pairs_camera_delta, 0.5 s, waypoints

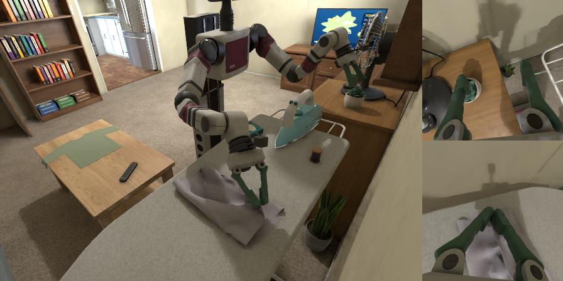R 112 140 526, 26 89 -38, -96 20 -19, 2. L 630 -258 974, 44 90 3, -74 38 -56, 100. Camera 1367, -6 -82 -57

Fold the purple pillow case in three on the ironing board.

R: position x=+35 y=+18 z=+33 rotation rx=-0.1 ry=-1.7 rz=-1.2 grip=+18 | L: position x=+0 y=+0 z=+0 rotation rx=-0.1 ry=-0.1 rz=+0.1
